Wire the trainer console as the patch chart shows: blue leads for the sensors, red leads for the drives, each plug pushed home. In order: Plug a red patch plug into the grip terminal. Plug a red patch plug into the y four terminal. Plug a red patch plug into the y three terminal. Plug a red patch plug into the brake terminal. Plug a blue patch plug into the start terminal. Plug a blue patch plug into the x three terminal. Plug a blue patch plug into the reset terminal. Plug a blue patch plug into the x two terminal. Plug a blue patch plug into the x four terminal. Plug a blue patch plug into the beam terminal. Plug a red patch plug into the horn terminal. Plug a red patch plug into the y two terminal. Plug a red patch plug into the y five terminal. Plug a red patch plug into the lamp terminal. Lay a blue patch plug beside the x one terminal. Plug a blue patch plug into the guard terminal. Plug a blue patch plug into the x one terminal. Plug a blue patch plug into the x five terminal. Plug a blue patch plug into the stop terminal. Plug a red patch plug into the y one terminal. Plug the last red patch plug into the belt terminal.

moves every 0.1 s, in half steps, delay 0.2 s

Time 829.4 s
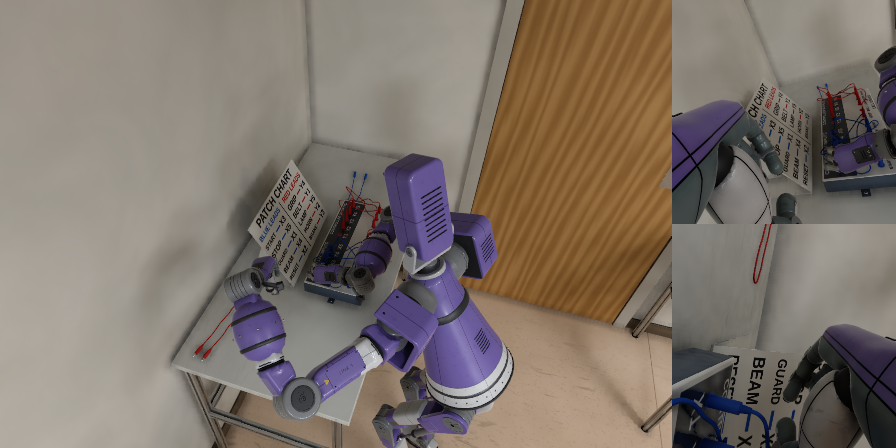C545 R481835533475545586403493476009t515529606i518563608m507544566r489542558e550807564 L455773469526595520508518402011t517471607i518435608m507456574r490460566e472771380

R501406503m499500503r500499504e482452504 L495524595497424497500
R505434516500504494500 L494522593496422499500
R509466537498508487500m500500501 L493520597498424499500
R524494573496514473500r500500501 L492520599498430499500e462466605
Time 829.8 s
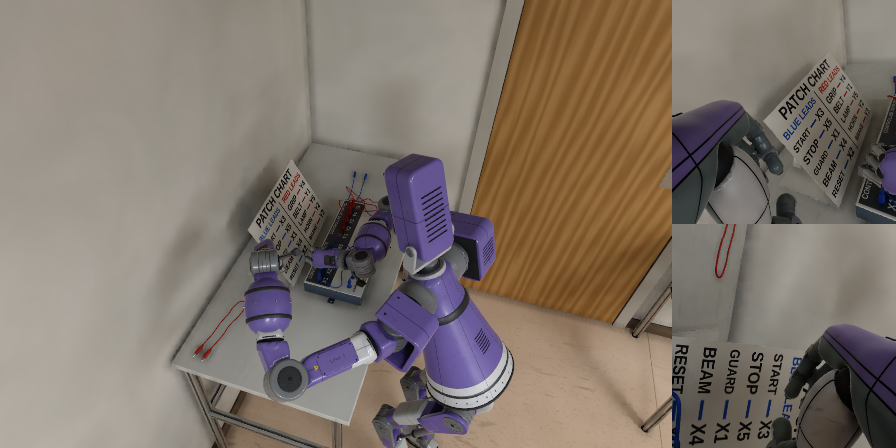C545 R481814533476545586403493476010t517529607i517565608m506544573r490541565e546797565 L453779491523594527553511416011t517471607i518435608m507456574r490460566e465769390

R539508602491518463500 L495518591501440498500e472468609
R556506614487520458500 L495516578500454500500e479476599
R566500611481520456500 L495518566500468500500e486488586
R573490603478518459500e580460544 L495510539500482500500e495492551
